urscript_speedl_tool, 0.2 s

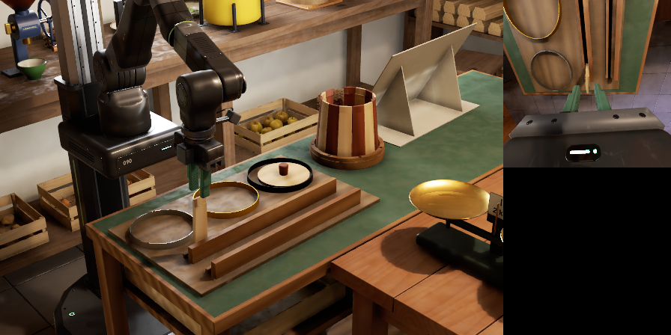R -138 753 1409, -6 100 6, 66 8 -75, 27. Base. Camera 936, -2 45 89, 100 4 0

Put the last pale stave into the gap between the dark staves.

speedl(in_tool([0.000, -0.003, 0.069, 0.00, 0.00, -0.04]), a=5)
rq_move(192)
set_base([0.000, 0.000, 0.00])
